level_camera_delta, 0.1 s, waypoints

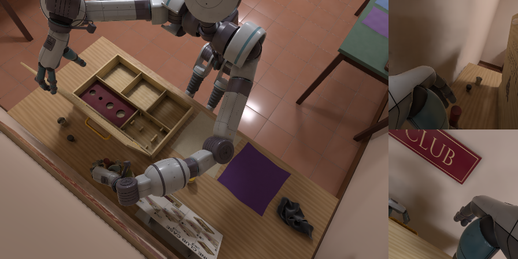R -390 777 531, 0 100 0, -59 0 -80, 119, tips 21 -14 152, 30 130 154, 6 130 155. L -299 1147 319, -4 76 64, 100 0 7, 52, tips 22 -22 153, 30 -94 155, 6 -94 154. Base. Camera 2197, 7 91 40, 100 -8 0

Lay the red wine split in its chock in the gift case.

R500500500t500500500i500500500m500500500 L495510504500501500499t500500500i500500500m500499500 B499500500
